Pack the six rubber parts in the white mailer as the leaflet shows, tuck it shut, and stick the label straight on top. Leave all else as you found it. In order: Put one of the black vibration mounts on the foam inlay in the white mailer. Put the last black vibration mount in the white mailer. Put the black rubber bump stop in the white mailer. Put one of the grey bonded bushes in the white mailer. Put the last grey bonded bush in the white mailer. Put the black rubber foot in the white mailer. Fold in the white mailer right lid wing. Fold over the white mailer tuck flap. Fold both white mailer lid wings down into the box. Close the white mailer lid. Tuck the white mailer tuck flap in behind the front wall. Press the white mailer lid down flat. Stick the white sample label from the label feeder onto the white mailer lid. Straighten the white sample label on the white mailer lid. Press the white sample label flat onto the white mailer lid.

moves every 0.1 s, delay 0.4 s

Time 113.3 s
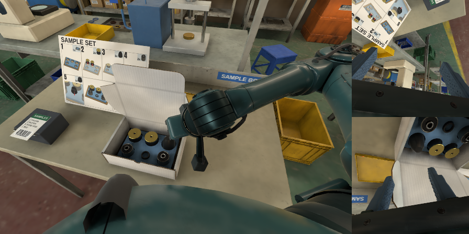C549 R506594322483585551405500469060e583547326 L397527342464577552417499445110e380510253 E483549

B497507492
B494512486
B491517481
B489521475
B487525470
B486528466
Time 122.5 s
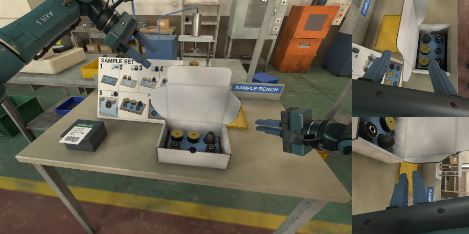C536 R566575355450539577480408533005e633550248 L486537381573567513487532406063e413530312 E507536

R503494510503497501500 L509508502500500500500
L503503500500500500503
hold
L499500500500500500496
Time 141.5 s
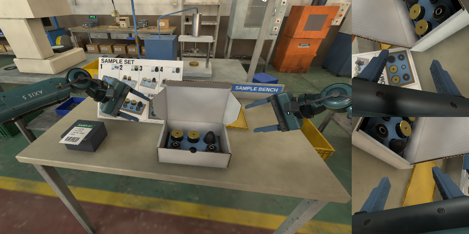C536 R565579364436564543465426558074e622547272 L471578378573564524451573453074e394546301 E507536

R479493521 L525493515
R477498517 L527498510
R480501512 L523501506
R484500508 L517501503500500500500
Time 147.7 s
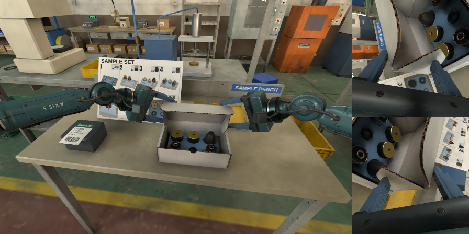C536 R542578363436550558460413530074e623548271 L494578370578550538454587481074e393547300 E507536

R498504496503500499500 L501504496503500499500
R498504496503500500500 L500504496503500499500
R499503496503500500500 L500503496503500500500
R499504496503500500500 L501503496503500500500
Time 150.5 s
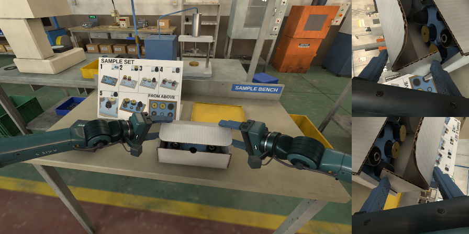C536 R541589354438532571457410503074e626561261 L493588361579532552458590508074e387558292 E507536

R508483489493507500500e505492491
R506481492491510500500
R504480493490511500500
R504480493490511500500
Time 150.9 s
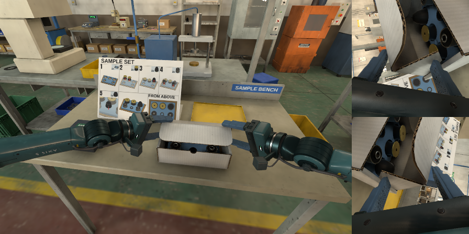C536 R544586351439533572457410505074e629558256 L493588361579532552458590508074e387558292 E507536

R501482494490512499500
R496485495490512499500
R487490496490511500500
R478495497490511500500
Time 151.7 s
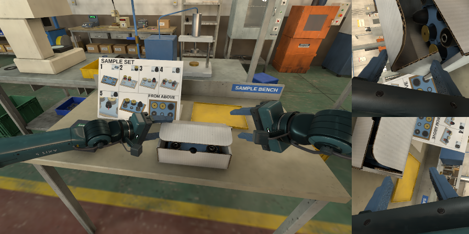C536 R543573345462555575464417543064e625555266 L493588361579532552458590508074e387558292 E507536

R470502501491510499500e464492537
R469504502491510500500
R470504503492509500500
R472505502493507500500
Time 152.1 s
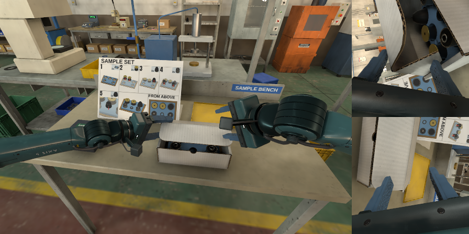C536 R531572344475565572473424559064e612554282 L493588361579532552458590508074e387558292 E507536

R478504501496504500500
R484503501498502500500
R491502501
hold
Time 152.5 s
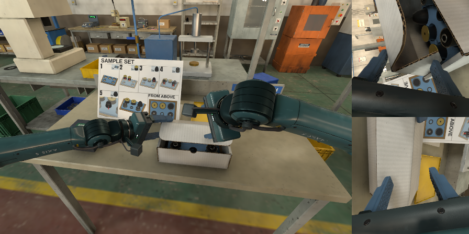C536 R518573345485573566481432571064e597552295 L493588361579533552458590508074e387558292 E507536

hold
hold
R501504503
R502509507
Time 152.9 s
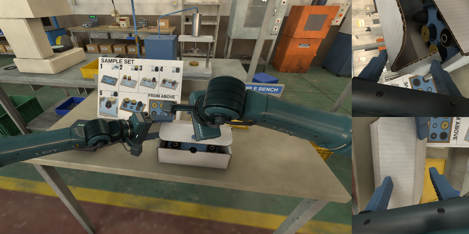C536 R512574346487575564484434574064e592552297 L493588361579532552458590508074e387558292 E507536

R503512506
R502512504501501500500
R502512504
R501513505500500500500
R501513507
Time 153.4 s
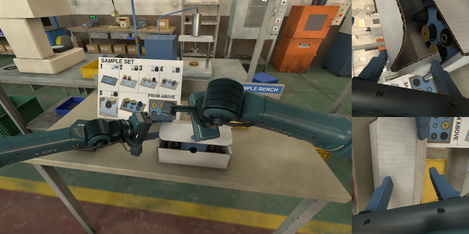C536 R513577347487575564484434574064e592553297 L493588361579532552458590508074e387558292 E507536

R501511508
R501509509
R501509509500500500489
R502509507
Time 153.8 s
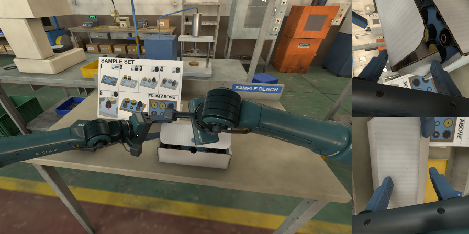C536 R513582349487575565484434573064e593556296 L493588361579533552458590508074e387558292 E507536

R502509506
R501506506
R500504506
R500502506
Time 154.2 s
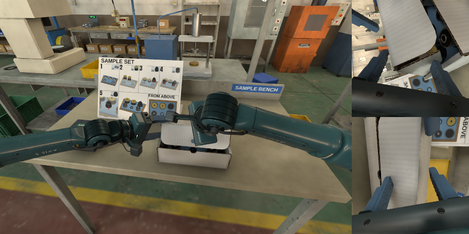C536 R514586353487575564484434574055e593557296 L493588361579533552458590508074e387558292 E507536

R500502505
hold
hold
hold
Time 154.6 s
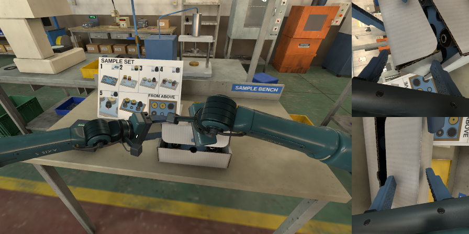C536 R514587354487575564484434574053e592558296 L493588361579533552458590508074e387558292 E507536

L500500500
L498499499
L496498498
L495498497
L495498498
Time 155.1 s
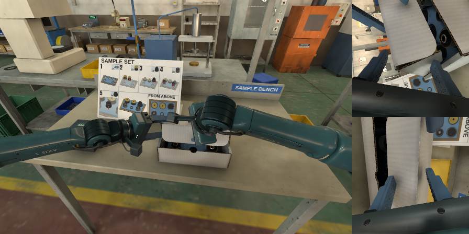C536 R514587355487575564484434574053e592558296 L493588361579532552458590508074e387558292 E507536

L496498498
R500502502 L497498497
L496498497
R500503502 L495498498
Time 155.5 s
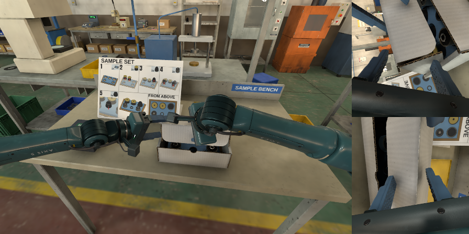C536 R514587355487575564484434574053e592558296 L491587360579532552458590508074e385557291 E507536

R500504501 L495498498
R500505501 L496499498
R500505501 L496499498
R500505501 L497498498
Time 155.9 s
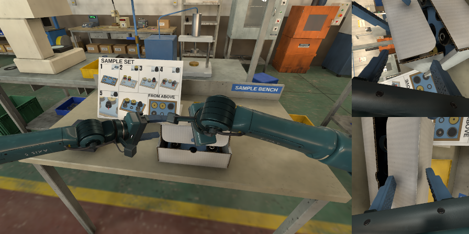C536 R514588355487575564484434574053e592558296 L490586359579532552458590508074e384555289 E507536

R500506501 L497498498
R500507501 L497499499
R500508500
R500508501 L498500500
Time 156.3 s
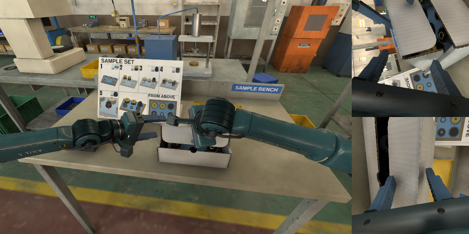C536 R514590354487575564484434574053e593559296 L488585358579532552458590508074e383554288 E507536

R500508501 L499500499
R500507501 L499500499
R500507500 L499500500
R500506501
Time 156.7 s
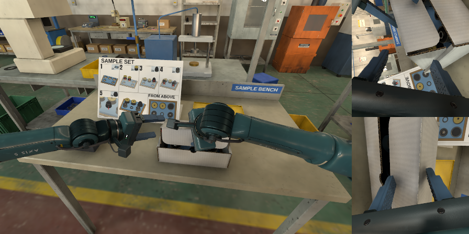C536 R514592354487575565484434573054e593561295 L487585357579532552458590508074e382553287 E507536

R500505501
hold
hold
R500502502
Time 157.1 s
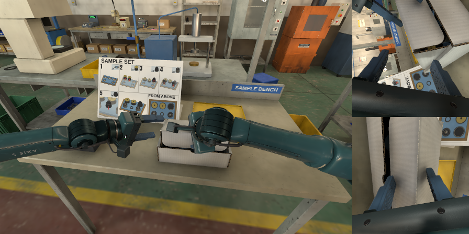C536 R514594354487575565484434573054e593562295 L487585357579532552458590508074e382552287 E507536

hold
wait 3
L500501501
hold
hold
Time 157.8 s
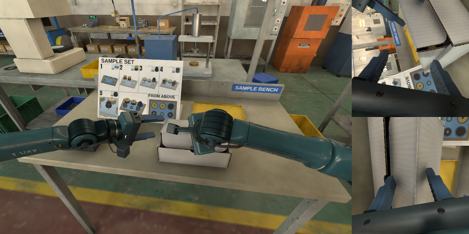C536 R514595354487575565484434573054e593562295 L487585357579532552458590508074e382552287 E507536

L500500501
hold
R500501501498500499500
R500501500494500498500
R501501499490500498500
R501501499487500497500
R501502498485500496500
R500502498485500496500
R500503497487500497508
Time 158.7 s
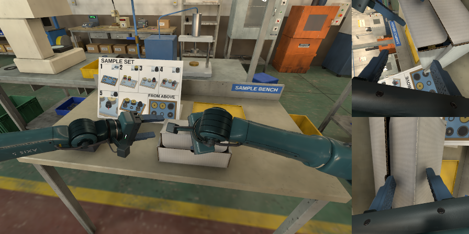C536 R514595353488579561484438577054e591561296 L487585357579532552458590508074e382552287 E507536

R500505495491500498500
R500505494494500499500
R500506495495500499500
R500506496496500499500
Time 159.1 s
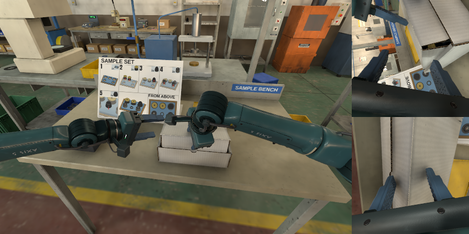C536 R514596352492591542481458589055e587557299 L487585357579532552458590508074e382552287 E507536

R500506497497500499500
R500507498
R500507498
R500507499
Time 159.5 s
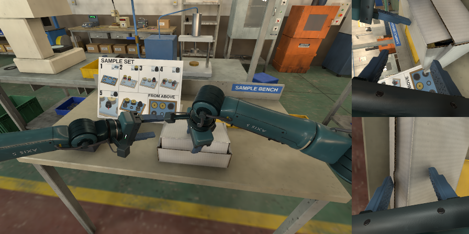C536 R514597350493593536481464591063e586558299 L487585357579532552458590508074e382552287 E507536

R500506499
R500506499
R500507499
R500507499
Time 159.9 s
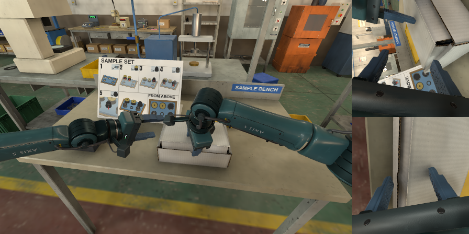C536 R514600350494594534481465592062e585559299 L487585357579532552458590508074e382552287 E507536

R500507499
R500507499
R500507499
R500504500
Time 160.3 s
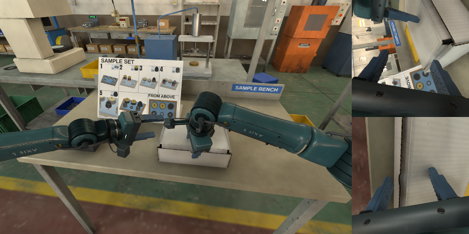C536 R514602349494594534481465592062e586560299 L487585357579532552458590508074e382552287 E507536

hold
R500501500
hold
hold
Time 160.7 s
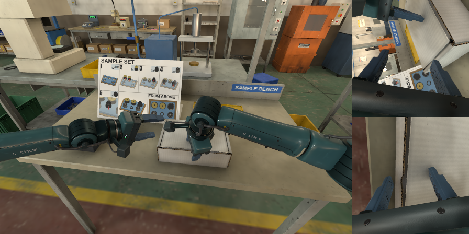C536 R514605349494594534481465592062e586561298 L487585357579532552458590508074e382552287 E507536

R500502500
R500503500
R500504500
hold
R500505500
R500506500
R500500500499500500500
hold
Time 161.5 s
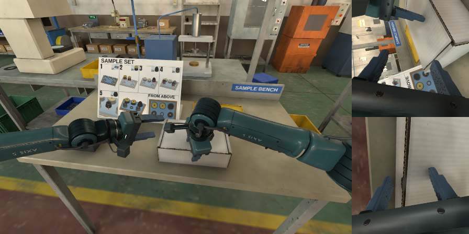C536 R514605349493594535481465592062e586561298 L487585357579532552458590508074e382552287 E507536

hold
hold
hold
hold
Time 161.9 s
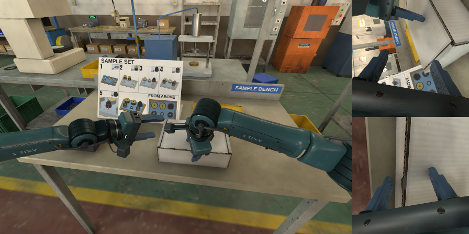C536 R514605349493594534481465592062e586561298 L487585357579532552458590508074e382552287 E507536

R501495500499500499500
R501489500499499500460
R501481502500499500460
R503478503501497501460
R506480506502493502460
R510485510504490503460
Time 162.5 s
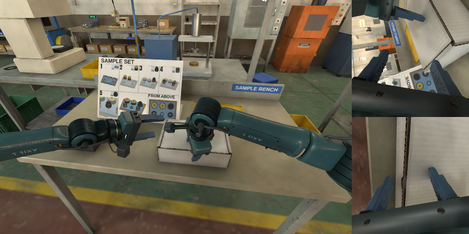C536 R514603349494594533480466592058e586560298 L487585357579532552458590508074e382552287 E507536

R513488511504488503500
R513488511505486504500
R513488511505486504500
R514489511505486504500
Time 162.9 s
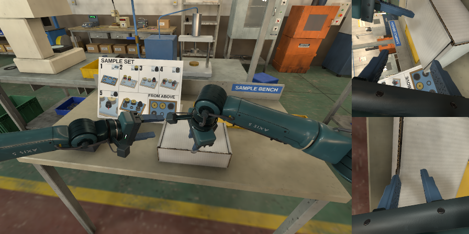C536 R517595352488593536473462589022e590557298 L487585357579532552458590508074e382552287 E507536

R514490511504487504500
R514492511505487504500
R515495512505486504500
R517497513505486503500
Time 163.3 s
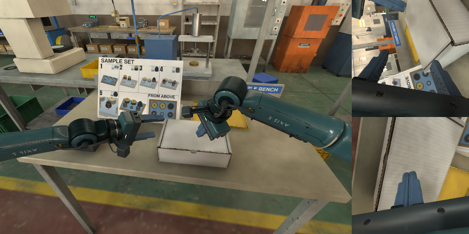C536 R522591356477590538460456580000e597556294 L487585357579532552458590508074e382552287 E507536

R516498514505487503500
R516499514505487504500
R516498513504486504500
R517498513504486504500
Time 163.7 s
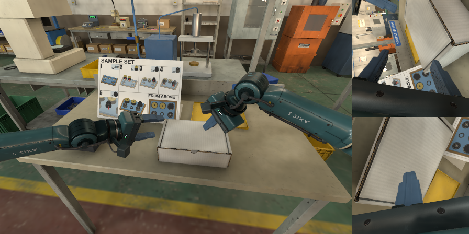C536 R529588361463585538446447566000e603557290 L487585357579532552458590508074e382552287 E507536

R516498512505487503500
R514499511505489503500
R511499509504491502500
R508499507502493502500
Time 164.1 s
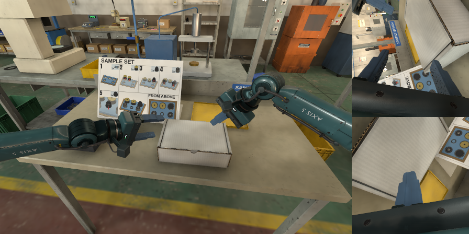C536 R535587366453581536439441553000e605558288 L487585357579532552458590508074e382552287 E507536

R504500503501496501500
hold
R500500500
hold
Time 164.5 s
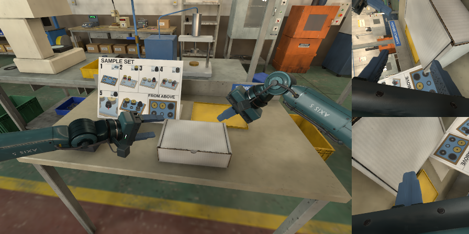C536 R541586371444576532434435538000e605560288 L487585357579532552458590508074e382552287 E507536

hold
hold
R500499500 L500499500
Re500503501 Le499502500
hold
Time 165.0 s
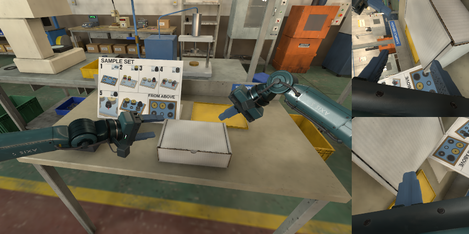C536 R542586371443576532434435537000e604560288 L487585357579532552458590508074e382552287 E507536

Re500506502 Le499505500
hold
Re499508502 Le499507500
Re499508502 Le499507499
Re499510503 Le499509499
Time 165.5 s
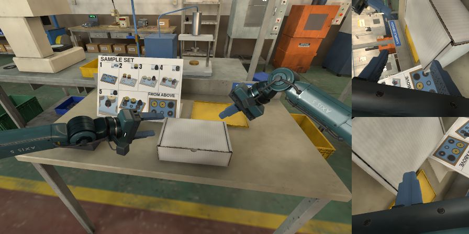C536 R542583371443576532434435537000e605558288 L487582357579532552458590508074e382550287 E507536

Re499509503 Le499509499
R500500500e499510503 Le499510499
Re498510503 L500499500e499512499
Re498509503 Le499511499
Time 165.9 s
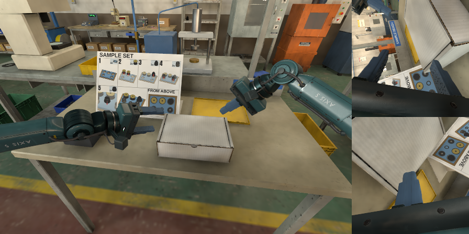C536 R542578371443576532434435537000e604556289 L487576357579532552458590508074e381548287 E507536

Re498508503 Le499511499
Re498509503 Le500511500
Re498509503 Le500513500
Re497511503 Le500514499
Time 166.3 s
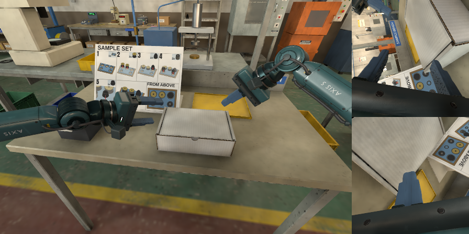C536 R542570371443576532434435537000e604552290 L487568357579532552458590508074e381544286 E507536

Re497510503 Le501515499
Re496510503 Le501515500
Re496510503 Le501517501
Re496509503 Le501515501
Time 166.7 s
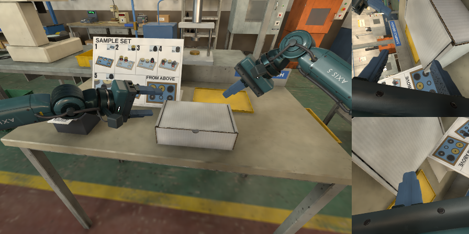C536 R542560371443576532434435537000e603546291 L487558357579532552458590508074e380540286 E507536

Re496508503 Le501513501
Re496507502 Le501511501
Re496507502 Le501511501
Re496507502 Le501512501
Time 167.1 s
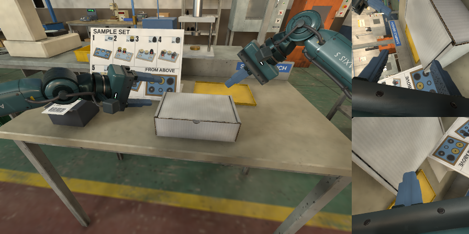C536 R542552371443576532434435537000e601543293 L487551357579533552458590508074e381539286 E507536

R500500500e495507502 Le501513501
Re494508502 L500500500e502514502
Re493509503 Le502516502
Re494507502 Le502514502
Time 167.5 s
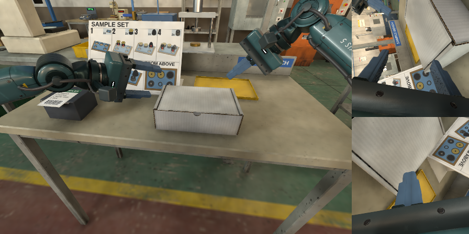C536 R542545371443576532434435538000e599539294 L487543357579533552458590508074e381537286 E507536

Re495505502 Le502510502
R500501500e496504501 L500500500e501507501
hold
Re498503501 L500502500e501506501
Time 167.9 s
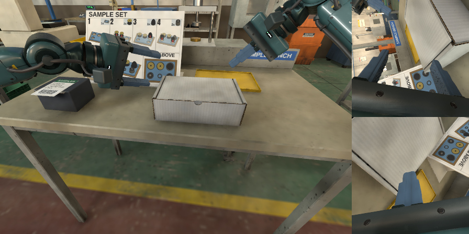C536 R542536371443576532434435537000e597533295 L487534357579532552458590508074e382534287 E507536

hold
Re498502501 Le501504501
hold
hold
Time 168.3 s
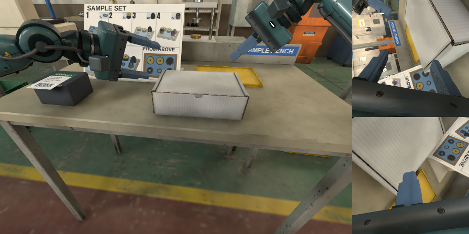C536 R542532371443576532434435537000e596531295 L487530357579532552458590508074e382532288 E507536

hold
hold
hold
L494500498498498498460
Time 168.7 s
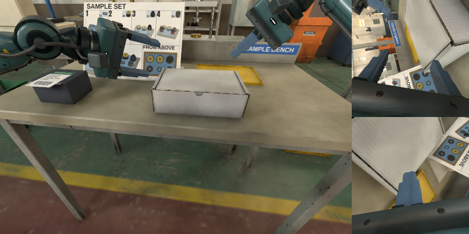C536 R542531371443576532434435537000e595530295 L487530357579532552458590508074e382532288 E507536

L488501496497497496500
L481501495495495494500
L476502494493493492500
L472502492492492490500
L470503492492492490500
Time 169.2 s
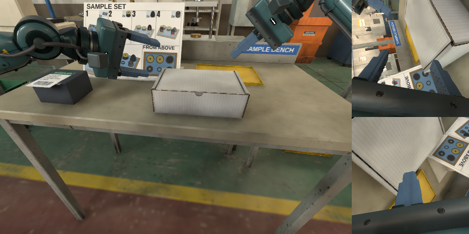C536 R542531371443576532434435537000e595530295 L484530356579531553460592505062e381533285 E507536

L468503493493491491500
L466503493494491492500
L463506493497491495500
L460509494499491497500
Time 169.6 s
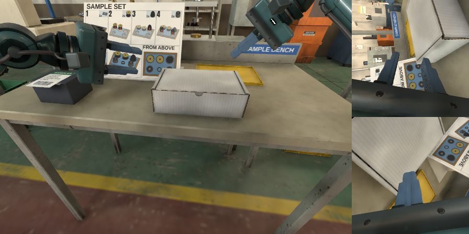C536 R542531371443576532434435537000e595530295 L473530353577527558473596491034e374536275 E507536

L458509494501491499500
L458508495501491499500
L458508495501491499500
L458509494501491499500
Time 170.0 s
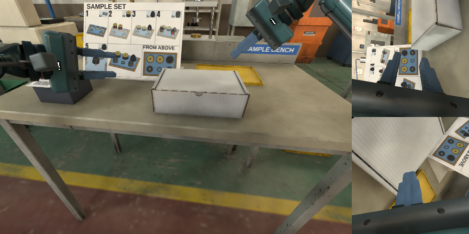C536 R542531371443576532434435537000e595530295 L459532351571524566482597483034e369540260 E507536

L458509495501491499500e500509466
L458509498501491498500
L458509501502493498500
L458508503502494497500
